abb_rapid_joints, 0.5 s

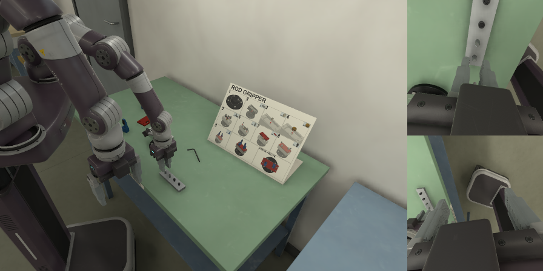R joints 31 13 21 124 0 23 26, 308 -339 1085, 0 0 -100, -84 -54 0, 94. L joints -32 63 31 59 1 27 -28, 442 -54 856, -1 0 -100, -87 -50 1, 20. Torso joints 855. Base. Camera 401 -806 1602, 20 76 -62, 97 -23 3
T_ROB_R: MoveAbsJ [31.2,12.7,21.0,123.6,0.1,22.8,25.9], vmax, fine, tool0;
T_ROB_R: g_MoveTo 94.0;
T_ROB_L: MoveAbsJ [-32.3,63.0,31.0,58.8,0.5,27.4,-28.4], vmax, fine, tool0;
T_ROB_L: g_MoveTo 20.1;
Set_torso [855.3];
Set_base [0.0,0.0,0.0];

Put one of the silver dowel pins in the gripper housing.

T_ROB_L: MoveAbsJ [-32.1,66.8,30.6,56.3,0.4,26.1,-28.0], vmax, fine, tool0;
